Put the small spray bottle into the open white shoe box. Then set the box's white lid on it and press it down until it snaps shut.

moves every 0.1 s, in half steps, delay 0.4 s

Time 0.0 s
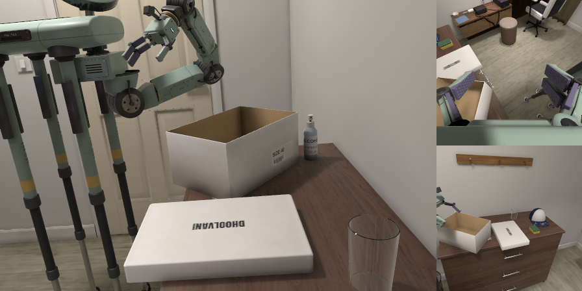C518 R444518511454561436420502560120e488540616

hold
R504498494496496504500
R511494485489490513500
R519492477483486519500
R522490473479482523500
R522488471478482525500
R522488471476482526500
R522488471476480528500
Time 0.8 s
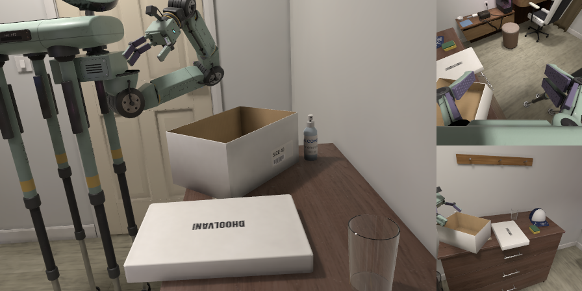C518 R446517509453555431417500556120e488542617

R524488472476480526500
R524488472476480526500
R524490472478480525500
R530490474478478525500
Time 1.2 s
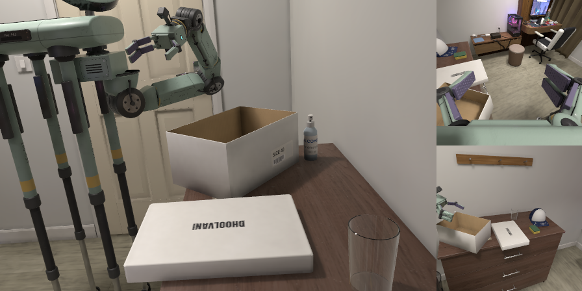C518 R450515502455534418411493545120e487552620

R535492478477476523500
R543498479479474523500
R549502483481472521500
R557506486483470519500
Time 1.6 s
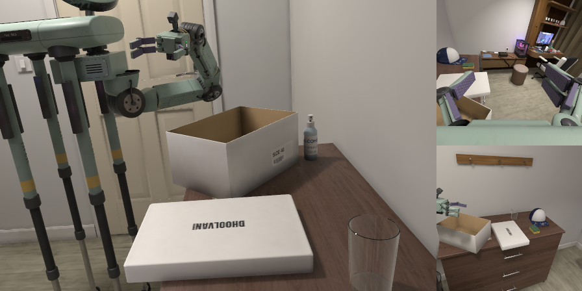C518 R455513497463512408408482534120e485560624

R564510492485468517500
R570514498487466515500
R578518503489462513500
R583524507493462510500
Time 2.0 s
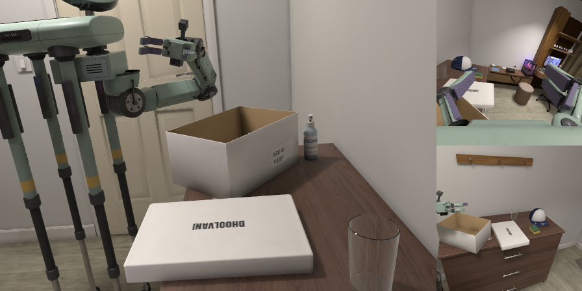C518 R465512492481494402406471520120e480560631

R591528512495460508500e423346491
R597530516496460506500e457404479
R601532520498458504500e481440477
R600534522502458504500e496462476
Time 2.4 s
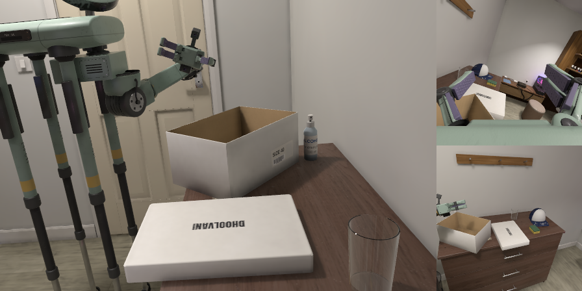C518 R482516492509484402408462497120e461527641

R600536524504458504500e507472478
R600538526506458504500e517482477
R598538526508460503500e522488475
R592538522510462507500e524488470
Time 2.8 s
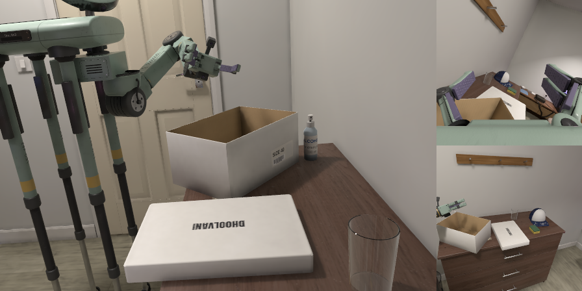C518 R502523496537483409413458473120e456514638

R589536520511462509495e526484466
R579534517513462511500e524480462
R575532517515464515492e521476459
R565530514515466517500e521478459
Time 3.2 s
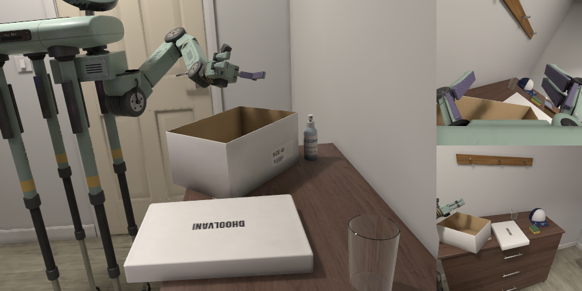C518 R520530501559488420424458451120e459512634

R557526510515468519496e526484460
R549526507517470521500e528492462
R540522505519474523493e526494464
R532520502520476527500e526496462
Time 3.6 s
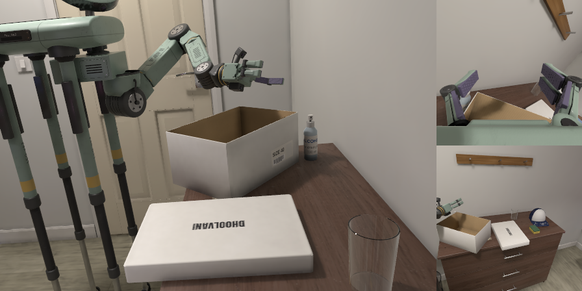C518 R537537506578500437443457429112e464509627

R524516500520476529492e526496462
R514514499518480529500e524498462
R508512497518482531492e528506462
R504510496518482531500e536516462
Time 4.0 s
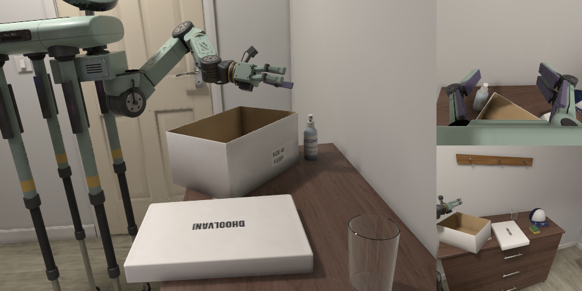C518 R547542508588519456466461415102e469507620

R502510496518484533491e544528459
R500508496518484533500e547536455
R498508496518484533491e549540449
R498510494518484531500e548540441
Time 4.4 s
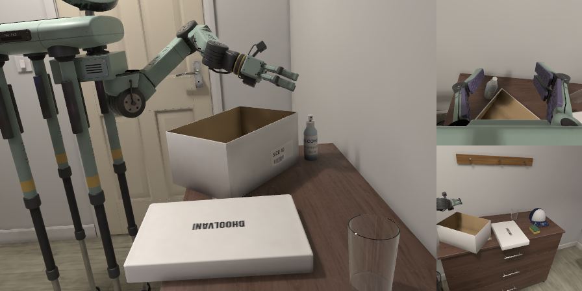C518 R550545508586545475489469406091e476508611

R498508494516484531492e546542435
R498508496516484531500e534528432
R498508496518484531494e520506431
R498506496516486527500
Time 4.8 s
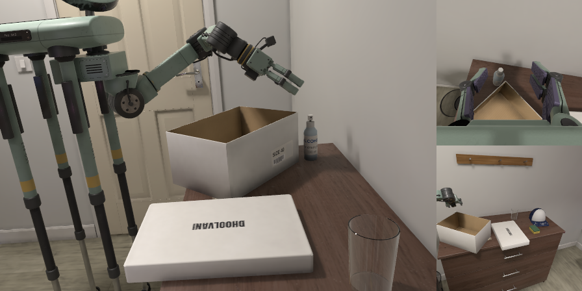C518 R549546507576564489504479402079e484514604

R498504496513488523500
R498504500509492513500
R498502500504496506500
R500500500
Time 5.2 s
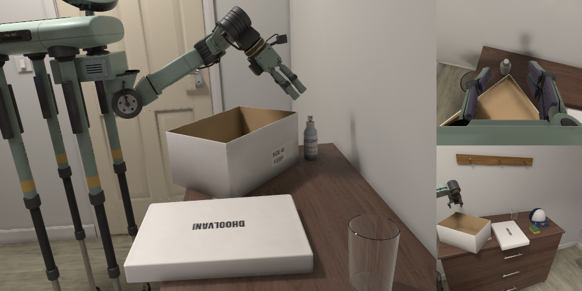C518 R549548506557582507519495402070e492519587

hold
hold
R508510501498500506500
R518526505495500516503
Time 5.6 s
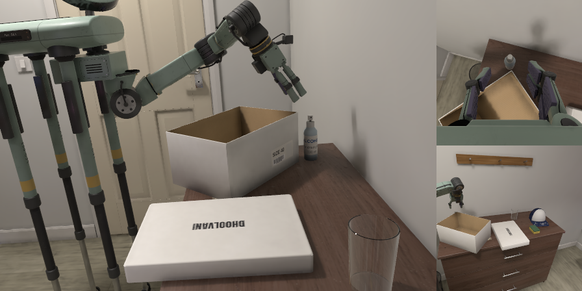C518 R548549506551585512523500403070e492519583

R528544506492500529500
R534554506492500535497
R537556508492500535500
R537558508492500535500
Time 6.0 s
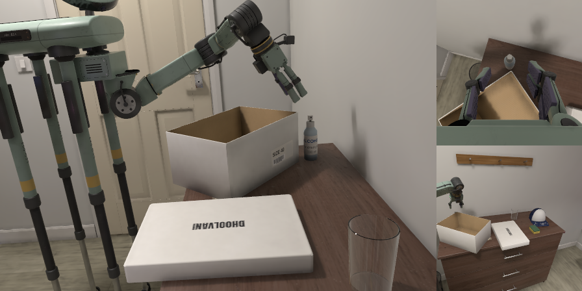C518 R549550506549586512523500403070e492519582

R533560508492500531500e512536473
R524562504495500520500e509530483
R518562503497500512500
R512558501
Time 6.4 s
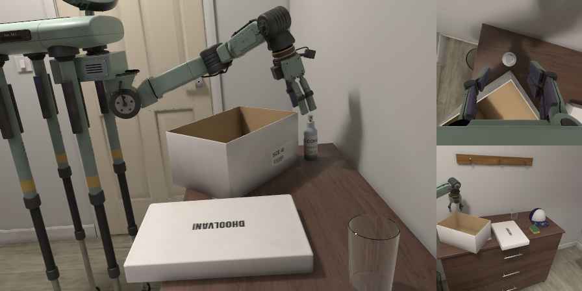C518 R557561508527596506523500403073e496528579

R508558501
R506552502500500500500
R504536502
R502518502
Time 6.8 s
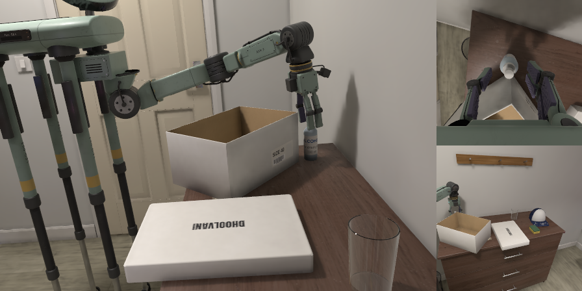C518 R562574509512599503523500403067e498535574

hold
R500500500500500500460
R500500500500500500460
R500500500500500500460
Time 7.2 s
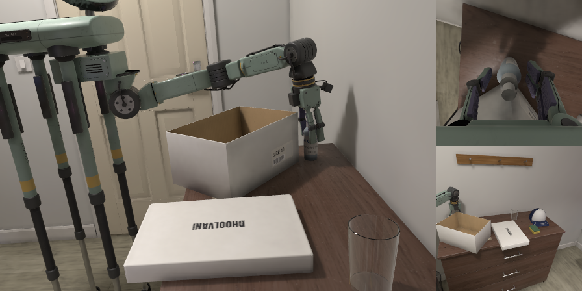C518 R563583509512599503523500403067e500541575

R500500500500500500460
R500500500500500500460
R500500500500500500460
R500500500500500500461
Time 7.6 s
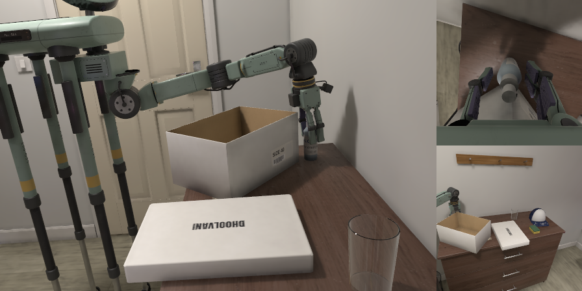C518 R563583509512599503523500403060e500541576

hold
hold
hold
R502468500500500498500
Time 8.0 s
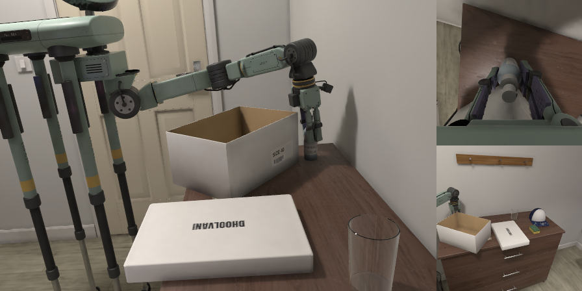C518 R563583509512599503523500403039e500541576

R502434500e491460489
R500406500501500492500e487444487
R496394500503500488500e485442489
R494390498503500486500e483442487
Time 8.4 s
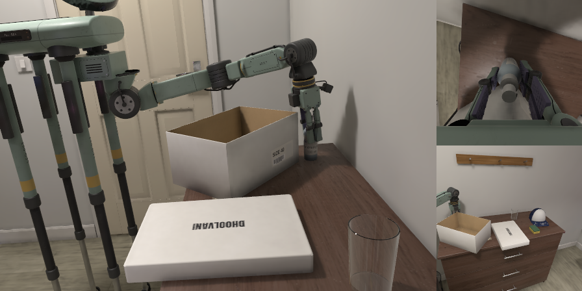C518 R563583509512599503523500403039e500541576

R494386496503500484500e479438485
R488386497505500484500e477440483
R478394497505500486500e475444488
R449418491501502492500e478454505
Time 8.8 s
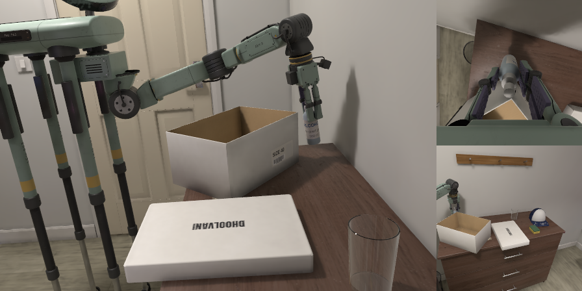C518 R562560509519598504523500403014e497529573

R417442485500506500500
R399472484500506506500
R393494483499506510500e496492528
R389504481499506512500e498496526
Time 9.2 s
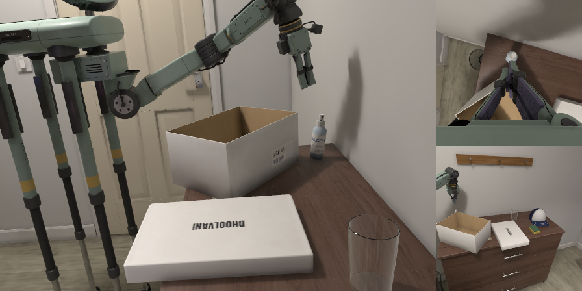C518 R559540508528596507523500403000e493520571

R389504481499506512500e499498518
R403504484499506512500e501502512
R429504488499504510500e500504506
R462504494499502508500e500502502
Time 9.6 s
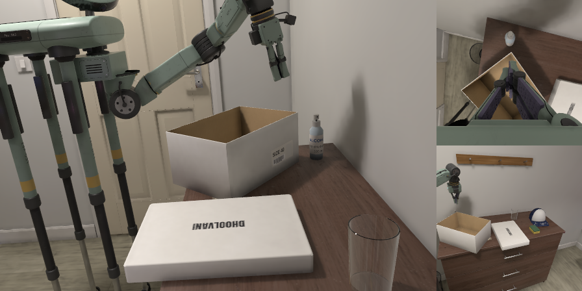C518 R538535504525597505518500402000e490515576

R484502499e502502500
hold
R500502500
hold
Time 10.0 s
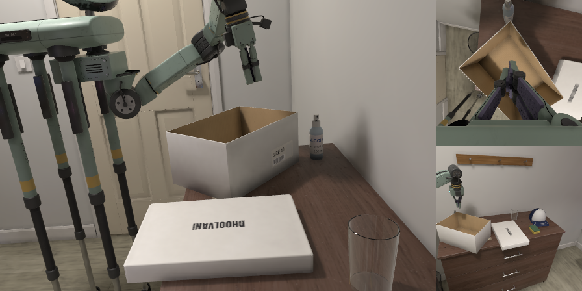C518 R520535501520598503515500401000e490515579

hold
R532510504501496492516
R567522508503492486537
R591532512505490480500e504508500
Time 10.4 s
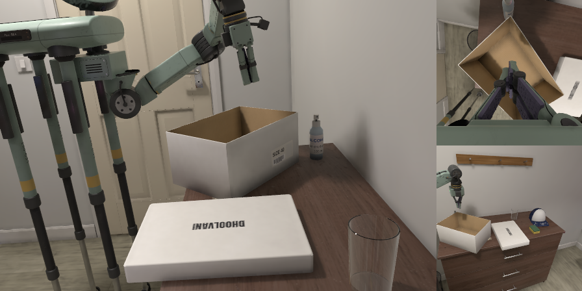C518 R519536501518598502514500401000e490515579

R601536512504490476540e504508500
R605536513506488474540e504510498
R603534514504488474540e508512494
R587530511505492478540e506512496
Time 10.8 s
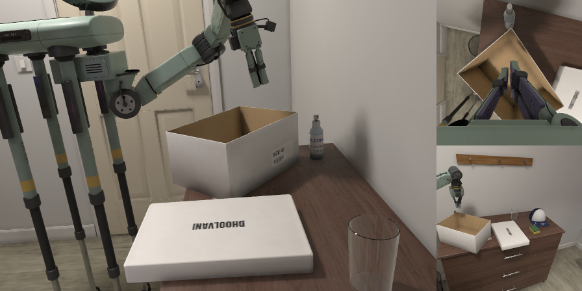C518 R528538502524597505518500402007e491516579

R569522510503494482533
R536512504
R514504501500498494500
hold
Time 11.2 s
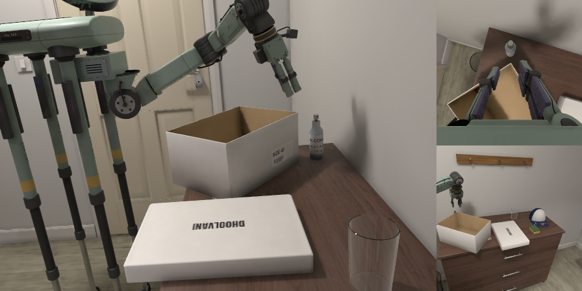C518 R551547505541590512526501404046e492518578

hold
R510520501497500510500
R520544505495500520497
R531566508492500529507
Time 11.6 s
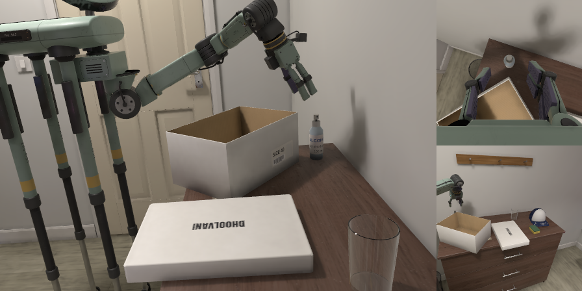C518 R555548506545588513528500404070e493519577

R533570510492500529500
R531570508492500527500
R526570506493500522500e511538485
R520564507495500516500e509532491
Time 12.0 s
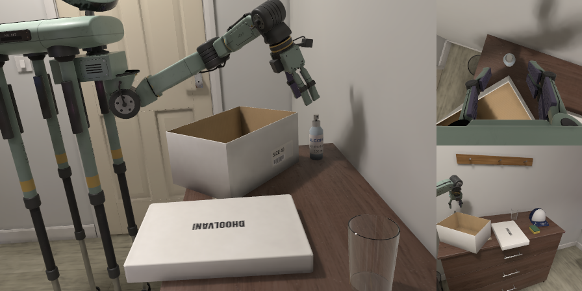C518 R558554507536592511528500404067e494523576

R514554505497500508500e508528499
R512552503498500504500e506528504
R510552503e506526506
R508548503e505524510
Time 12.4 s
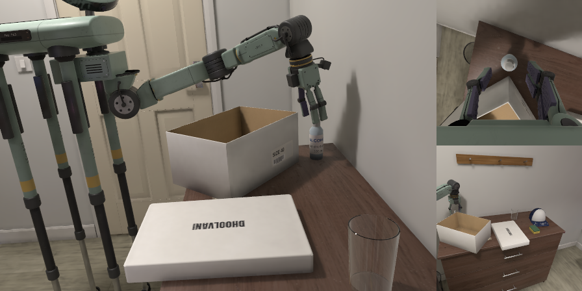C518 R564569509518598506528500404067e498532573

R506542502
R504526500
hold
R500500500
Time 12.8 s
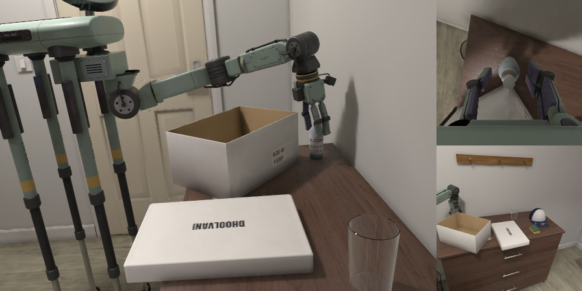C518 R567580509515599505528500404067e499538573

R500498500498500500460
R500500500498500500460
R500500500500500500460
R500500500500500500460
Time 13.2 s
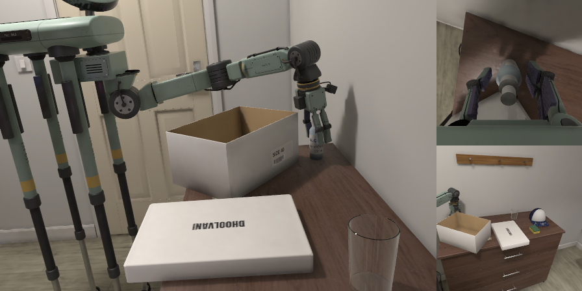C518 R567585509515599505528500404067e500541573

R500500500500500500460
R500500502500500500460
R500500500500500500490
R500500500500500500490
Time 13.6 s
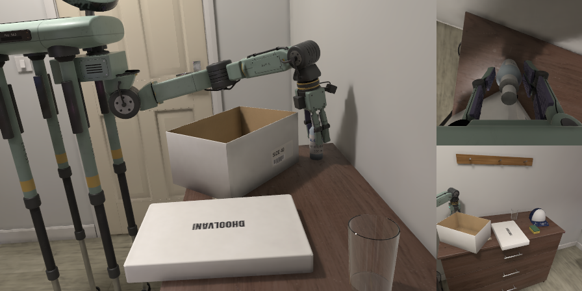C518 R567584509515599504528500404045e500541574

R500500500500500500490
hold
hold
hold
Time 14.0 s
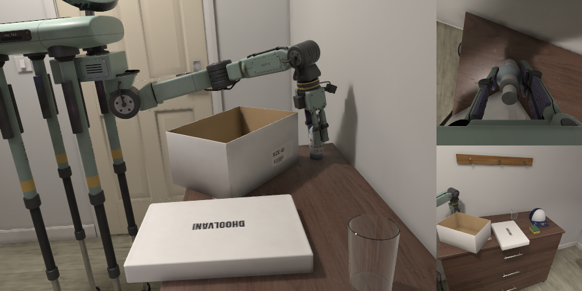C518 R567584509515599504528500404039e500541574

hold
R502468500
R502434500502500498500
R496404498504500494500e487448483
